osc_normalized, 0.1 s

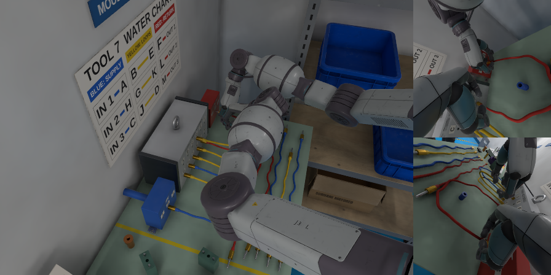R 749 -431 43, 27 -4 -96, -22 97 -11, 0, tips 24 42 133, 28 68 135, 9 54 85. L 652 -287 106, 23 40 -89, -87 50 0, 12, tips 24 -35 133, 26 -81 136, 9 -54 93. Base. Camera 284 456 961, 37 -58 -73, -85 -53 0

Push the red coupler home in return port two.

[0.027, 0.007, 0.004, 0.000, 0.000, 0.000, 1.00, 0.000, 0.000, 0.000, 0.000, 0.000, 0.000, 0.000, 0.000, 0.000, 0.000, 0.000, 0.000, 0.000, 0.000, 0.000, 0.78, 0.000, 0.000, 0.000, 0.000, 0.000, 0.000, 0.000, 0.000, 0.000, 0.000, 0.000, 0.000]
